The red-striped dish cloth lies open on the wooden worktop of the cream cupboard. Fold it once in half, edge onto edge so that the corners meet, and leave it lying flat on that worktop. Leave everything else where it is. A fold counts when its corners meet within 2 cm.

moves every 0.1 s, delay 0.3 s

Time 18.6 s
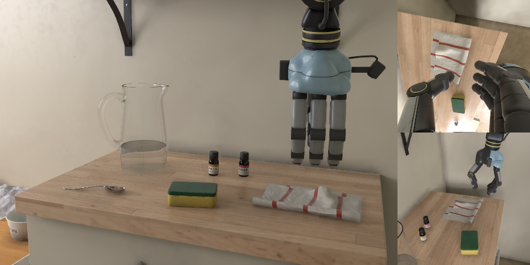C512 R553551445505599516494516401046t500464676i530534678m500534679r470534678e458416433

R515522530495457496500
R513524526495457496500
R511524522494458496500
R507521518495462497500
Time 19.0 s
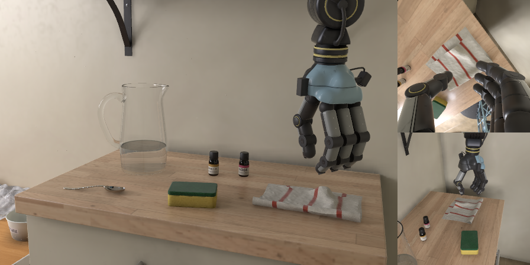C512 R561560460501600508556506418049t500463676i530535678m500535679r470535678e466428438

R505517513496468497500
R504512507497477498500
R502507504498485498500
R501504502499492499500
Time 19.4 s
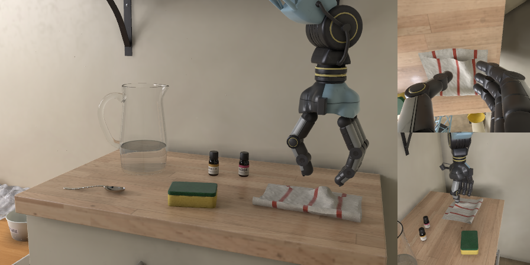C512 R565569469503600501593498463049t500463676i530535678m500535679r470535678e471436441

R499501501500497499500
hold
R499499500500500500500
hold
